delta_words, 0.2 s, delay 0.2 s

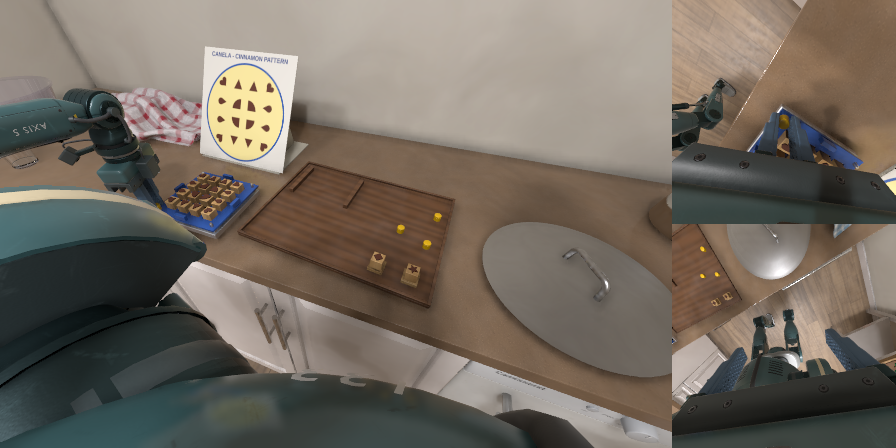R 288 -15 70, 0 100 0, 80 0 -60, 110. L -409 384 460, 0 100 1, -2 -1 100, 15. Base. Head 37 44. Camera 1345, 0 70 72, 100 0 0

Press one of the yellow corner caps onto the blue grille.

R right 0 L up 2 tipaway 0 close 7 B500500500
